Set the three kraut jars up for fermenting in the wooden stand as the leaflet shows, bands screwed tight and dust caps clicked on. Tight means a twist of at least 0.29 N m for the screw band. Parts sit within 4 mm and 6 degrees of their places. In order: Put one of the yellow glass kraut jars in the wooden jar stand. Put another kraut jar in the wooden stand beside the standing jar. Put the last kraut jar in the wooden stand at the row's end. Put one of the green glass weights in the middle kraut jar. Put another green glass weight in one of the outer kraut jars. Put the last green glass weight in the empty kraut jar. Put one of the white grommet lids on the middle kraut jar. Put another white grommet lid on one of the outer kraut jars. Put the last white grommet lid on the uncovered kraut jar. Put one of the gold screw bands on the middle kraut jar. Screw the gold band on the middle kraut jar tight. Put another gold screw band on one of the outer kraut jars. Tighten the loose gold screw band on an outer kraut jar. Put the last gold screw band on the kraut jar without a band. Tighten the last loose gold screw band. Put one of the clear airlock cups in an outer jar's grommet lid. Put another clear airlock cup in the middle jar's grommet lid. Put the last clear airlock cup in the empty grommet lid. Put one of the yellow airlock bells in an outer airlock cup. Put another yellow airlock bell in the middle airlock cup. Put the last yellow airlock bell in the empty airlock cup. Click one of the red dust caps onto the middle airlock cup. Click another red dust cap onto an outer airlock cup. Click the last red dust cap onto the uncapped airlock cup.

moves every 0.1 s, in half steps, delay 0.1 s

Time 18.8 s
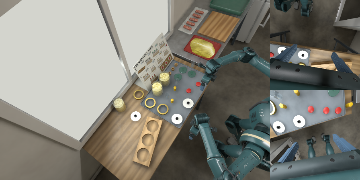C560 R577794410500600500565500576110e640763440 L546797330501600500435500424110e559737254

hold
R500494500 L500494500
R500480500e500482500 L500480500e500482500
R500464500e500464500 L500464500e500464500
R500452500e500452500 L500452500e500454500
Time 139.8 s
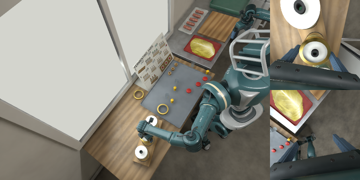C560 R654785504499600500594500533110e720749477 L463817329501600501557500418091e530738299

L500504500500600500500
L498504499500584500500e502510497
L499504497500564500514
L499504497500536500510
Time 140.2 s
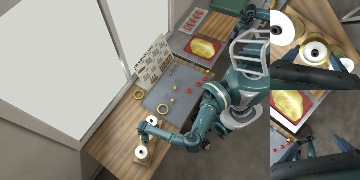C560 R654785504499600500594500533110e720749477 L464817330501600500495500400091e530739298

L500502500500514500500
hold
L500498500500496500500
L500500500500476500500
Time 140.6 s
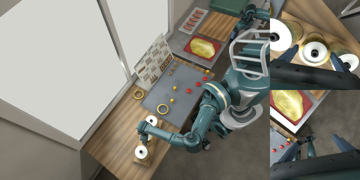C560 R654785504499600500594500533110e720749477 L464817330501600500484500401101e530740298

L500500500500452500500
L500500500500424500500e500498500
L500500500500402500500
L500500500500390500500
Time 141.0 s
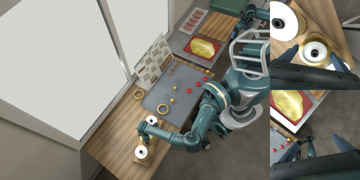C560 R654785504499600500594500533110e720749477 L463817329501600500526500403101e530739298

L500500500500390500500
L500500500500390500500e501492503
L500500500499390502500
L500500500499388502500
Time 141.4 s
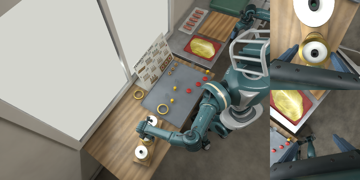C560 R654785504499600500594500533110e721749477 L463818328501600501588500452101e529737299

L500500500500388500500e497488505
L500500500502390501500
L500500500502390501500
L500500500500390500500e498486506
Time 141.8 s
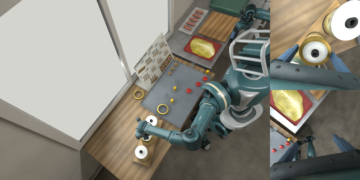C560 R654785504499600500594500533110e720749477 L464818327499600501595500530101e529734300

L499498502500390500500
L500500500500390500500
L501500498500388500500e497486508
L500500500500390500500
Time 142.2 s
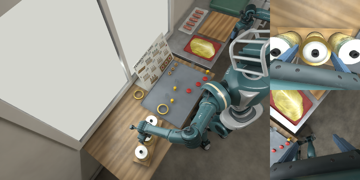C560 R654785504499600500594500533110e720749477 L466817326499600500544500590101e528731302

L499500502500390500500
L500500500500390500500
L500500500500390500500e495484511
L500500500500390500500
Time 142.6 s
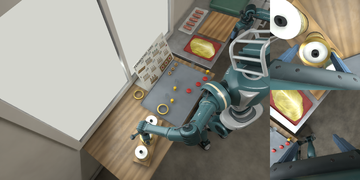C560 R654785504499600500594500533110e720749477 L467817328499600499466500594101e527727305

L500500500500390500500
L500500500500388500500e493482514
L500500500500390500500
L500500500500390500500
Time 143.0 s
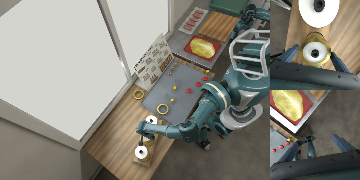C560 R654785504499600500594500533110e720749477 L467817330500600499409500541101e526723307

L500500500500390500500
L500500500500390500500e492480519
L500500500500394500500
L500500500500412500500
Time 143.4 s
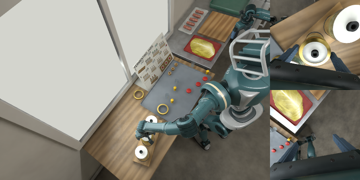C560 R654785504499600500594500533110e720749477 L466817331501600499407500463101e524719312

L500500500500434500500
L500500500500464500500
hold
L500500500500498500500
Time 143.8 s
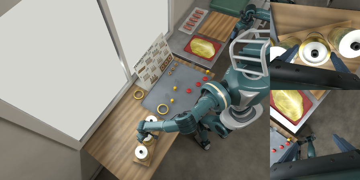C560 R654785504499600500594500533110e721749477 L465817331501600499429500429101e522716315

L500500500500500500481
hold
hold
hold
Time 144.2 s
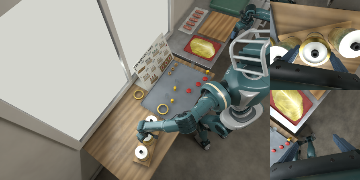C560 R654785504499600500594500533110e721749477 L465817331501600499430500429092e522716316

hold
hold
L500500500500524500500
L500500500500550500500e508516481
L500500500500576500500
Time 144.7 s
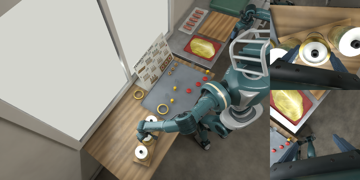C560 R654785504499600500594500533110e721749477 L465817331501600499422500438092e522716315

L500500500500594500500
L500500500500602500500
L500500500500604500500
L500500500500604500500e510524478
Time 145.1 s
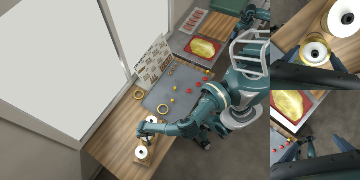C560 R654785504499600500594500533110e720749477 L467818330500600499400500500092e524720311

L500500500500606500500
L500500500500606500500
L501500498500604500500
L501500498500604500500
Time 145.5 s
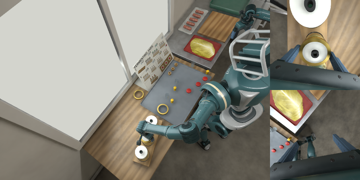C560 R654785504499600500594500533110e720749477 L467818329499600499428500569092e526724307

L501500498500606500500e506522484
L500500500500606500500
L500500500500604500500
L500502500500604500500
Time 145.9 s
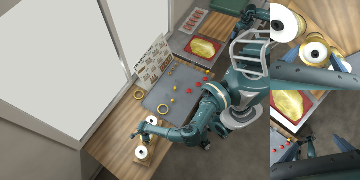C560 R654785504499600500594500533110e720749477 L467818327499600500496500600092e527728304

L501502498500604500500e505520489
L501504498500606500500
L501506498500606500500
L501506498500606500500
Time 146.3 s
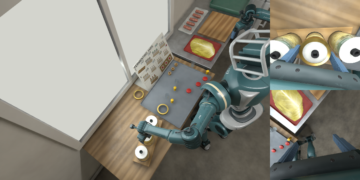C560 R654785504499600500594500533110e720749477 L466818327499600501566500575092e528732302

L501508498499604502500e503518492
L501510498499604502500e503518492
L498512499499606502500e502516494
L498512499500606500500e501514496
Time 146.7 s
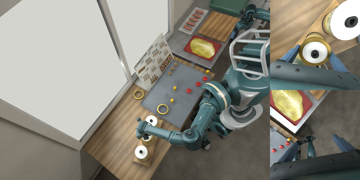C560 R654785504499600500594500533110e720749477 L464818327500600501600500508092e529735300

L498514499500604500500e501516496
L498516499500606500500e501514496
L499516497500606500500e501514496
L499518497500604500500e499514497
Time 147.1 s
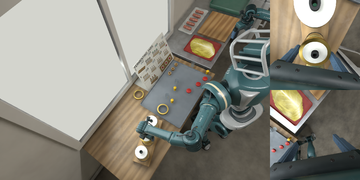C560 R654785504499600500594501533110e720749477 L463818328500600501577500437092e529738299

L498520499500600500500e499514497
L498520499500580500500
L498518499498558499500
L500520500498542499500
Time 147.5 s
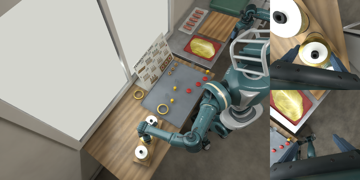C560 R654785504499600500594501533110e720749477 L463819329500600501526501403092e529740298

L501520503500532500500
L502518501501522498500
L502516501501516498500
L500516500499512497500
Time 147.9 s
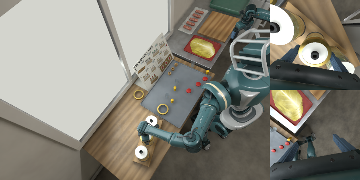C560 R654785504499600500594501533110e721749477 L463820330500600501506501400092e529740298

hold
hold
L502508501500502500514
L502502501500502500509
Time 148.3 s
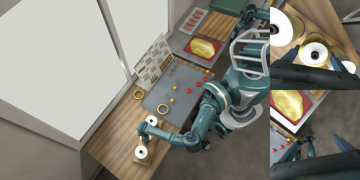C560 R654785504499600500594501533110e721749477 L463820330501600500503500400092e529740299

L502500501
hold
hold
hold
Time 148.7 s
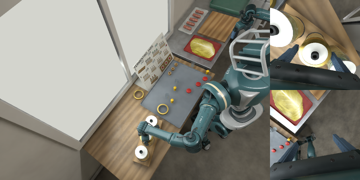C560 R654785504499600500594500533110e720749477 L464820330501600500502500400101e530740298

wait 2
L497482501
L492462504500498500500
L472452517500490500500e483502511
L449456533500482500505e460512524
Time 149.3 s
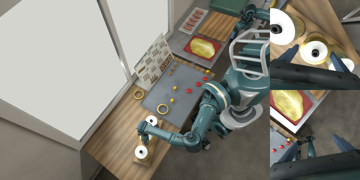C560 R654785503499600500594500533110e720749477 L463816330501600501503500400101e530739298

L433474549500472500500
L426490557498464499500
L428502561500460500500
L435508562500460500500
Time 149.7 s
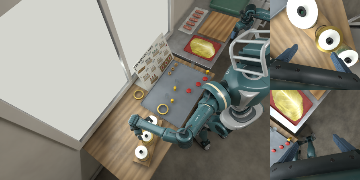C560 R654785503499600500594500533110e720749477 L450810339501600500522500402106e519742306

L441514564499460502500
L447516565499460502500
L453518567500460500500
L458518566500460500500
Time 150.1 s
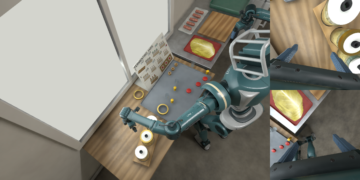C560 R654785504499600500594500533110e720749477 L437812352501600500550500413106e506749319

L463522567501462503500
L470522567501462503500
L476524568499460502500
L482526570500460500503
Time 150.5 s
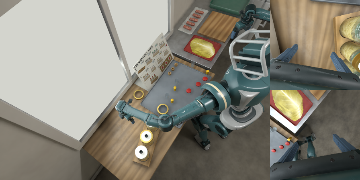C560 R654785504499600500594500533110e720749477 L429816366501600501572500431106e498756332

L488526572502460501500
L493526572499460502500
L500528572499460502500e487514552
L506528574500462500500
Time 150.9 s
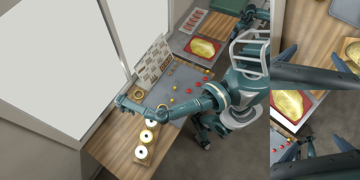C560 R654785503499600500594500533110e720749477 L427822380500600501590500455109e494762345

L513528574502460501500
L519528575502460501500
L524528576500460500500
L530530578500460500500
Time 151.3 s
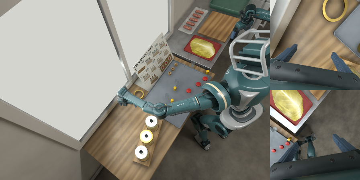C560 R654785504499600500594500533110e720749477 L430828395500600501599500483109e493765354

L536530579500460500500
L541530580500460500500
L544532578500462500500
L549532574500464500500
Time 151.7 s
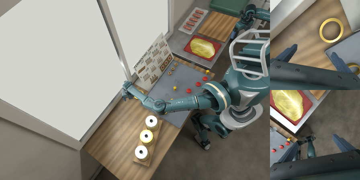C560 R654785503499600500594500533110e720749477 L438834411500600501599500512109e493769362

L542528559500472500500
L532524543500482500500
L519518525
L510514514
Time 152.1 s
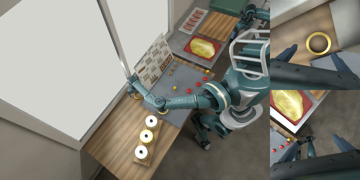C560 R654785504499600500594500533110e720749477 L447840424499600500595500532109e494772368

hold
hold
hold
hold
L500500500
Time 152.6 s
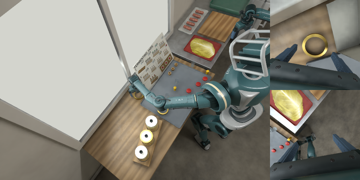C560 R654785504499600500594500533110e720749477 L448842425500600501594500533109e494773369

L500506500
L500518500
L500528500
L500534500
L500532500
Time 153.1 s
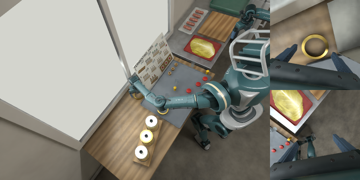C560 R654785504499600500594500533110e720749477 L448845425500600501594500533109e495774370

L500524500
L500514500500498500473
L500508500
L500504500
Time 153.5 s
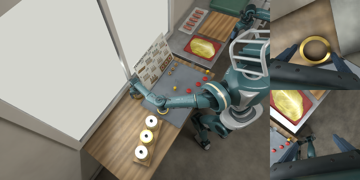C560 R654785504499600500594500533110e720749477 L448850425500600501594500533108e495776372

L500502500
hold
hold
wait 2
L499484494
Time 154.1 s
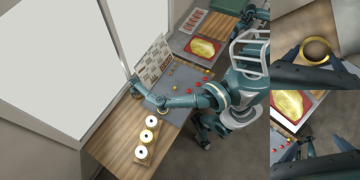C560 R654785504499600500594500533110e720749477 L448851425500600501594500534091e496777372

L497464483
L488446461502488501500
L483438438500478500500
L481438417500470500500
